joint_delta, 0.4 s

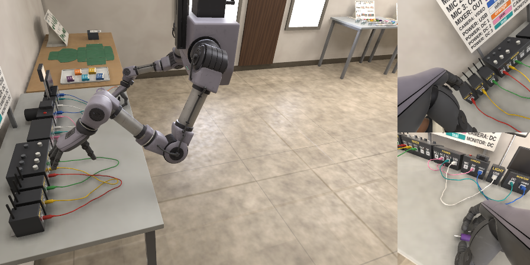R joints -8 44 83 77 -51 -22, 395 -468 3, -11 33 -94, 98 16 -6, 11, tips 15 28 109, 22 64 110, 5 44 74, -11 40 66, -27 38 59. L joints 19 13 118 13 -99 6, 521 322 263, 0 0 -100, -100 0 0, 96, tips 15 12 123, 26 -106 124, 5 -106 125, -16 -106 122, -40 -102 103. Torso joints 585. Base. Camera 313 1107 897, -22 -79 -57, -97 23 6

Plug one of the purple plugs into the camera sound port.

R506495491499498493499t500500500i500500500m500500499r500500500l500500500 Lt500500500i500500500m500500500l500500500 B500500500
